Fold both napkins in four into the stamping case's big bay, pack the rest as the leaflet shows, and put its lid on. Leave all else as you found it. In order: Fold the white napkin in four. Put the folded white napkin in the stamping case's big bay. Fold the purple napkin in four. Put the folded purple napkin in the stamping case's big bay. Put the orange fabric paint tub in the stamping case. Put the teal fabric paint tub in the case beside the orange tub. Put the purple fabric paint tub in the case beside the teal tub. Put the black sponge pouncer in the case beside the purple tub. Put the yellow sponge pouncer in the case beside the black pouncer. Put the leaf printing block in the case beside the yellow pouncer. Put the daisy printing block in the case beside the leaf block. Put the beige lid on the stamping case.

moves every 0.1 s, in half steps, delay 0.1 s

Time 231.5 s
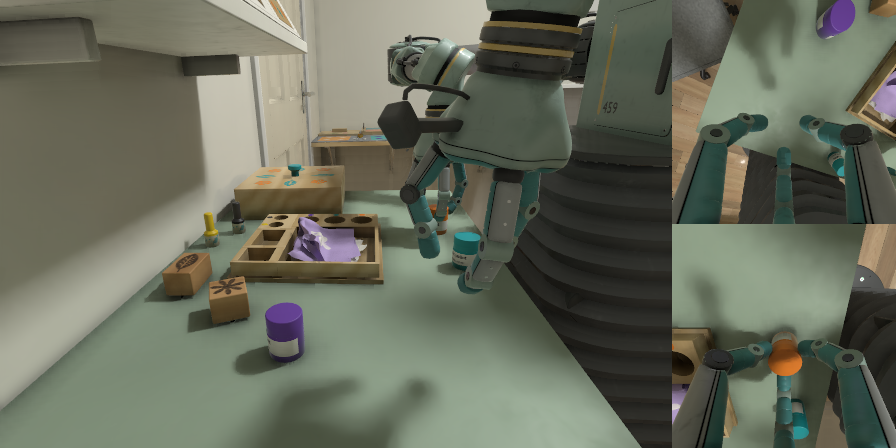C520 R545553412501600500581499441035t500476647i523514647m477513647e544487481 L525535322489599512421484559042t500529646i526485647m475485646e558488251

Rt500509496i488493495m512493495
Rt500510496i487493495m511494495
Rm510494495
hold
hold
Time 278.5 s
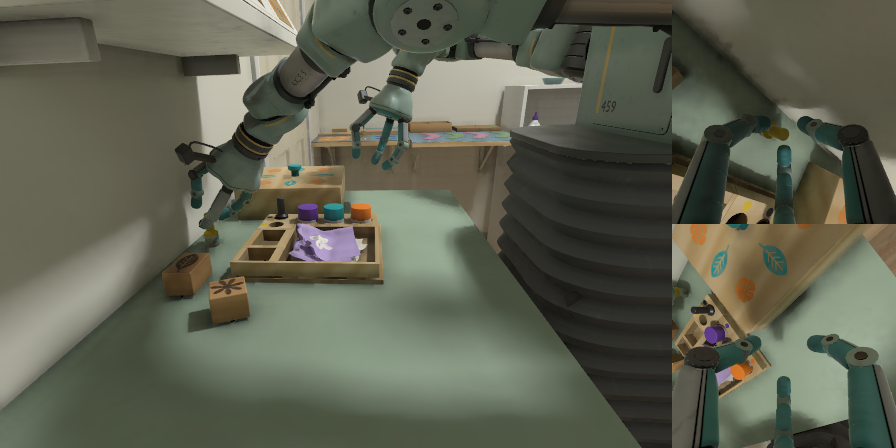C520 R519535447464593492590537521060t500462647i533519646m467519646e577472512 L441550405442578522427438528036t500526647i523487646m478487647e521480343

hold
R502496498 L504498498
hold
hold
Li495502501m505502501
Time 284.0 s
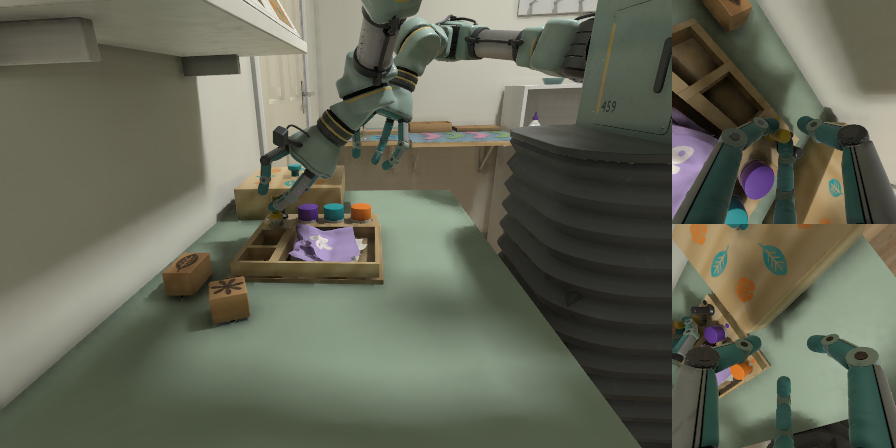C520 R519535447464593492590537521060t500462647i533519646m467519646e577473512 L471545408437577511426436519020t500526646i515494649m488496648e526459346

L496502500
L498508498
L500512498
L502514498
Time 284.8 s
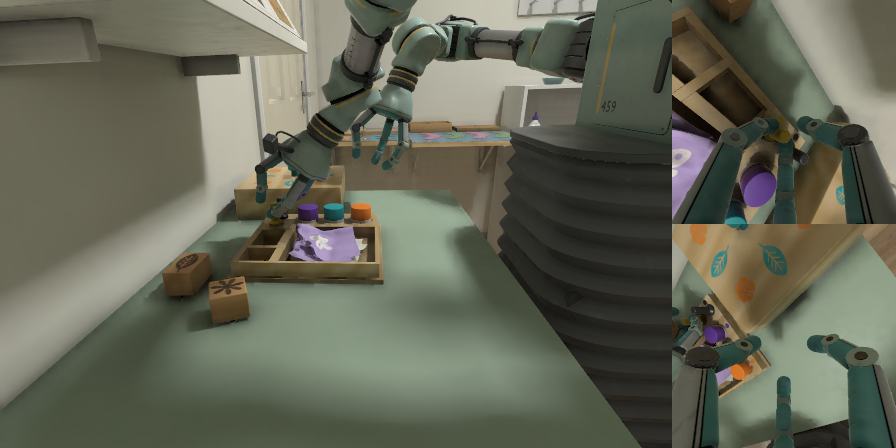C520 R519535447464593492590537521060t500462647i533519646m467519646e577472512 L470549408441580511423440521020t500526646i514494649m488495648e524462346

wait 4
L502498498
hold
hold
Li496501499m504500499
Li499500500m501500500
Lt500502500i501499500m499499500
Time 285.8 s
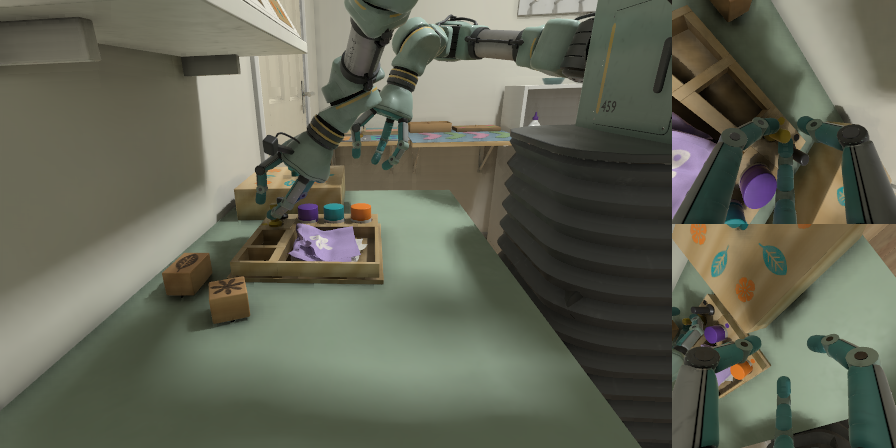C520 R519535447464593492590537521060t500462647i533519646m467519646e577472512 L470549408441580511423440521020t500526646i515494649m488496648e524463346

Lt500503500i502498500m498498500
Lt500501500
Lt500497500
L502494498t500495500
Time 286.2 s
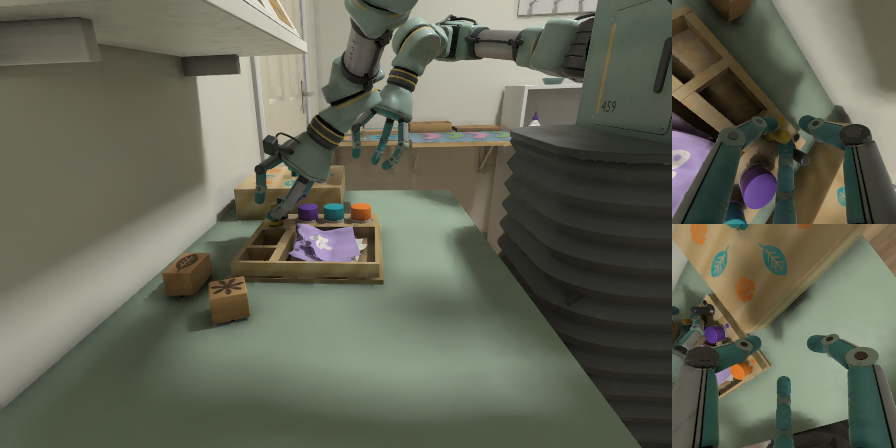C520 R519535447464593492590537521060t500462647i533519646m467519646e577472512 L470549408441580510423440521025t500528647i517492649m486494648e524463346

L502490498t500494500i502498499m497498499
L504478498i504497498m494495499
L506462497i503497498m495496499
L507446489502496500500i501498499m497497499
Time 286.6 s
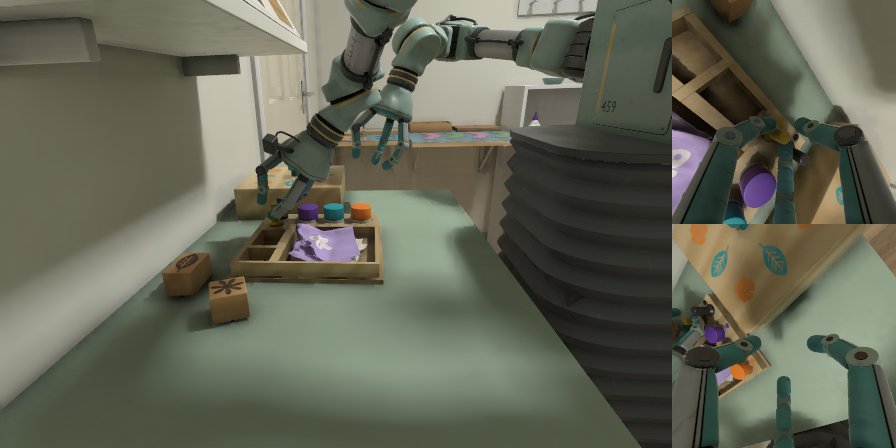C520 R519535447464593492590537521060t500462647i533519646m467519646e577472512 L470548408441580510423440521025t500522647i519490647m482491647e525461346

L507434473502492500500
L494440446504484502500m500499500
L471458417504476504500
L451484395503468508500e490508439
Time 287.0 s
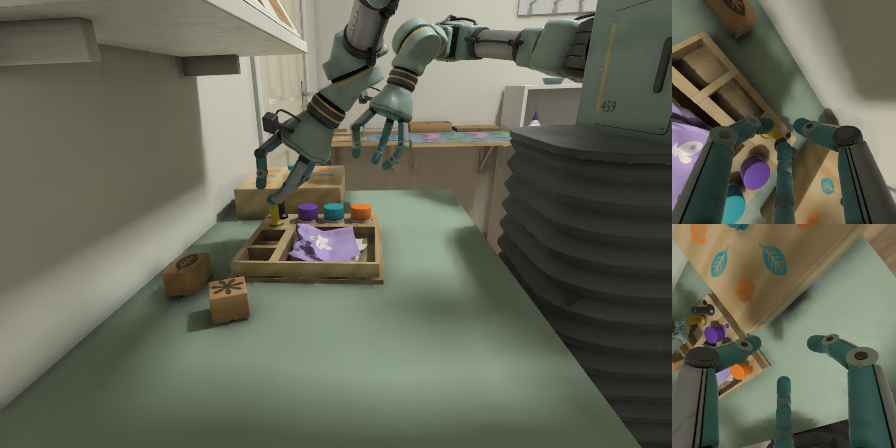C520 R519535447464593492590537521060t500462647i533519646m467519646e577472512 L470539404440579508422439516027t500521646i519489647m481489647e526454340

L437506382503464510500m501500500
L435522382501464512500
L436528386501466512500
L445530399501470512500
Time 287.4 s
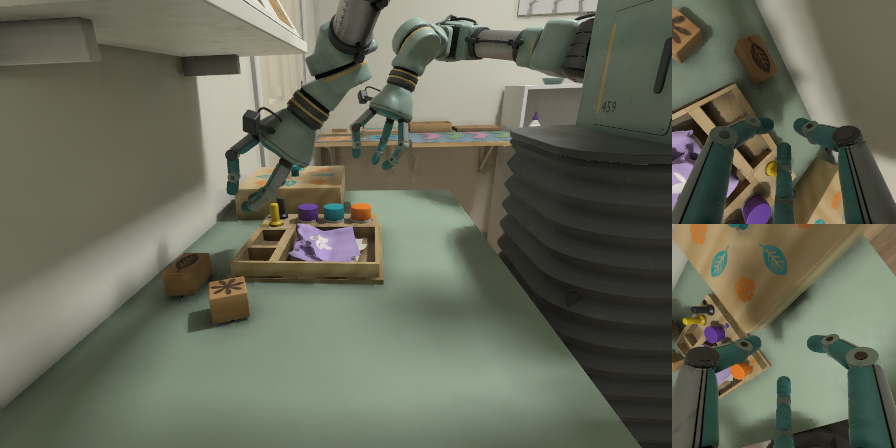C520 R519535447464593492590537521060t500462647i533519646m467519646e577473512 L460540386435576498424435500027t500521647i519489647m481489647e524458331

L457524418501478510500
L472516445501486508500
L487508467500492504500
hold
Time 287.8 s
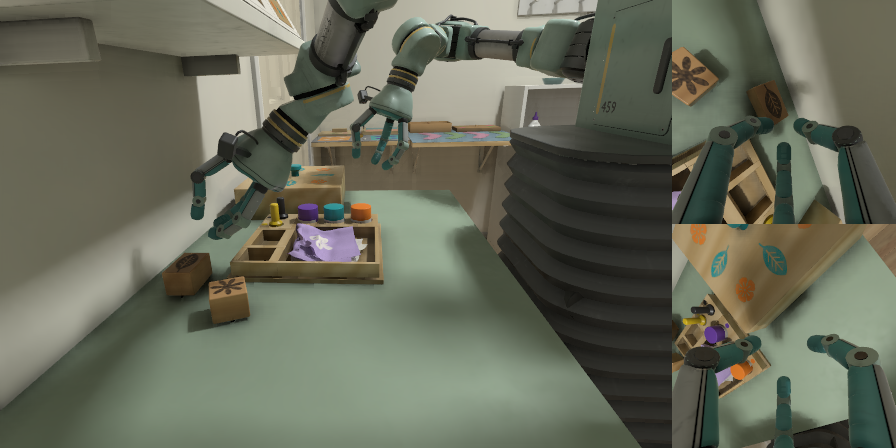C520 R519535447464593492590537521060t500462647i533519646m467519646e577473512 L453544373432573490428432491027t500521647i519489647m482489647e522462327

hold
hold
L497496494500506500500t500504500i503498500m496498500
L493496489500512498500t500513500i510494500m489494500
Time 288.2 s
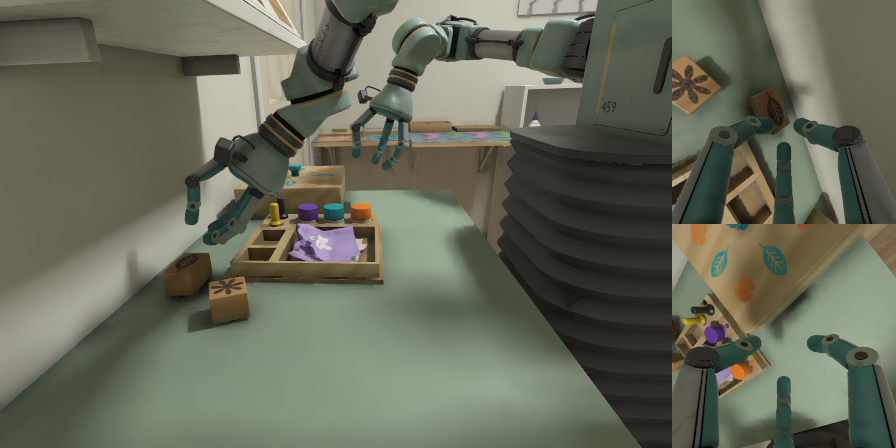C520 R519535447464593492590537521060t500462647i533519646m467519646e577473512 L452544372432573490428431490028t500522647i520489647m481489647e522462326

L486496479500524498500t500521500i517490500m482490500
L481496472502534498500t500525500i522487500m478487500e499524428
L481496472502534498500t500525500i523487500m477487500e499530428
L483496474502528500500e500524442
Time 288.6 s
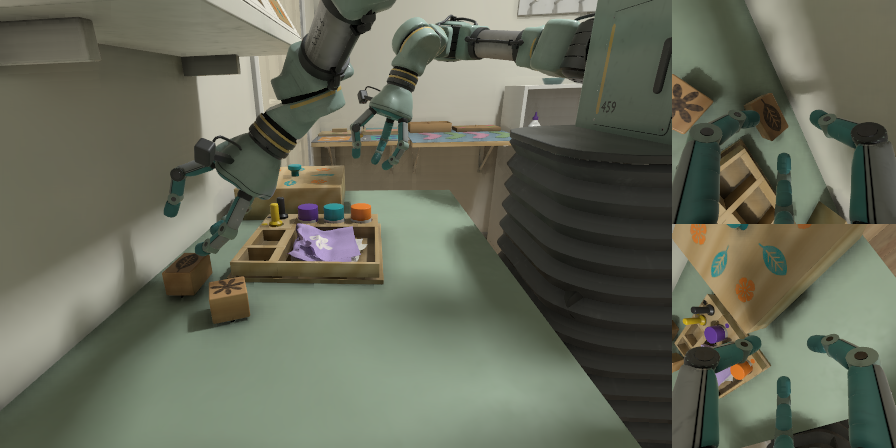C520 R519535447464593492590537521060t500462647i533519646m467519646e577473512 L449544369432574500426432501080t500549647i541476647m459476647e522464317

hold
L495496492
L500496498500504500500
hold
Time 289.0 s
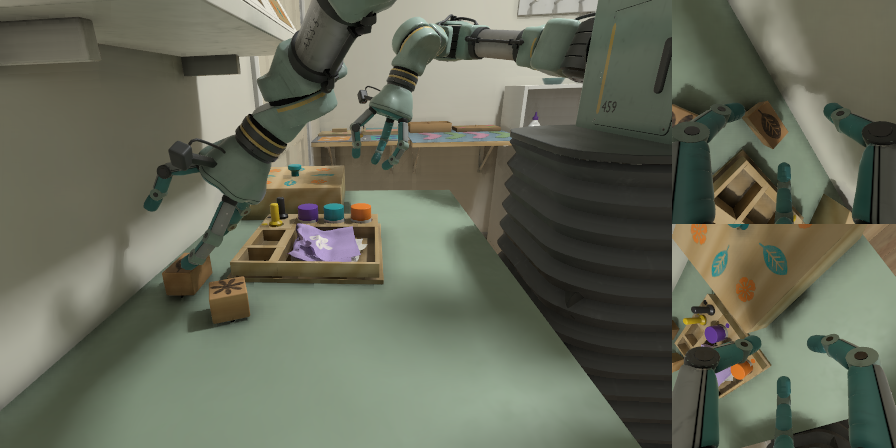C520 R519535447464593492590537521060t500462647i533519646m467519646e577473512 L447544368433574505427432506099t500558647i550471647m450471647e522465313

L502498498
hold
L500502498
L494510499
L488520499
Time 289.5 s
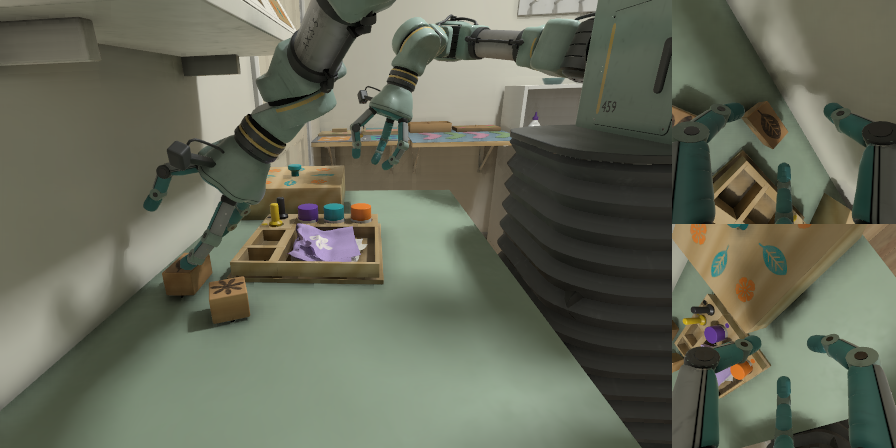C520 R519535447464593492590537521060t500462647i533519646m467519646e577473512 L447544367433574506427432507099t500558647i550471647m450471647e522466313

L480532500
L478538500
L480534500
L488524499
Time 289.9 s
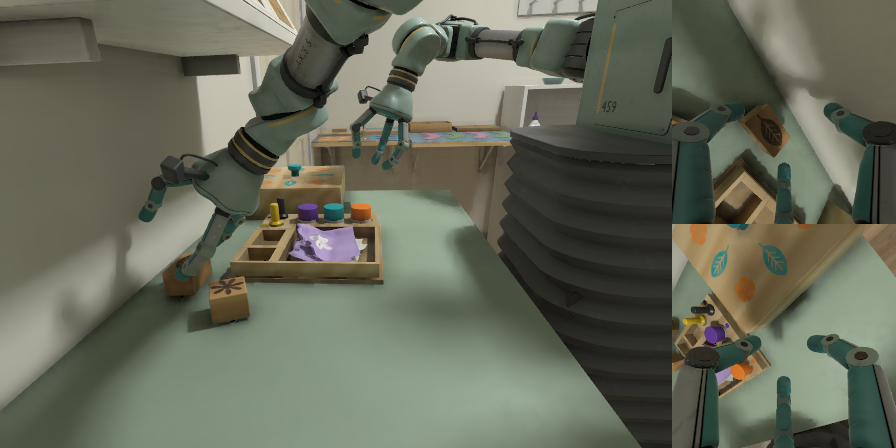C520 R519535447464593492590537521060t500462647i533519646m467519646e577473512 L444549368433574506426433507099t500558647i550471647m450471647e521471315

L494512499
hold
L502500498502498500500
hold
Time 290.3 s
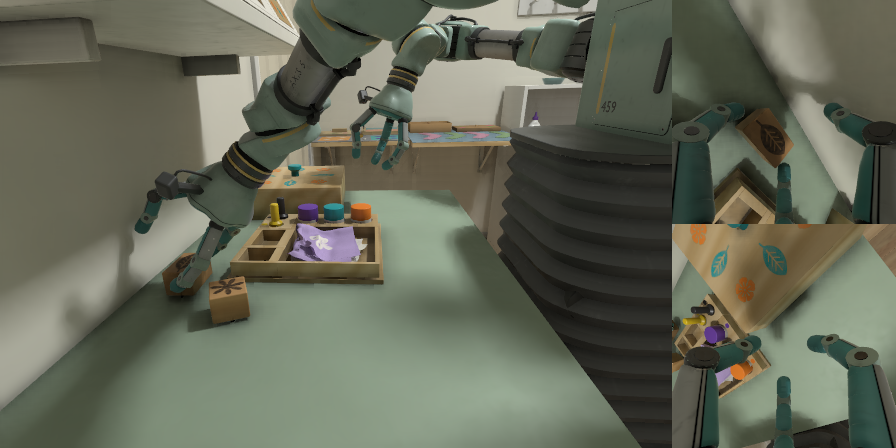C520 R519535447464593492590537521060t500462647i533519646m467519646e577473512 L442552368433574506427433507099t500558647i550471647m450471647e521473315

hold
Li491505500m509505500
Li490506500m510506500
Li495503502m505503502
